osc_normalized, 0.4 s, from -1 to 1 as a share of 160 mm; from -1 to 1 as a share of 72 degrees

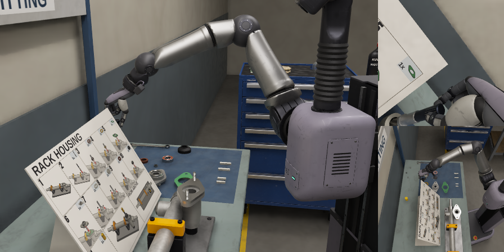R 553 -311 203, 0 0 -100, 96 -28 0, 5, tips 14 27 104, 13 51 105, 5 38 53, -8 36 47. Base. Camera 485 850 572, -12 -94 -31, -99 13 -1

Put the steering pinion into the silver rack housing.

[-0.002, -0.004, 0.142, 0.000, 0.000, 0.000, 1.00, 0.000, 0.000, 0.000, 0.000, 0.000, 0.000, 0.000, 0.000, 0.000, 0.000, 0.000, 0.000, 0.000, 0.000, 0.000]
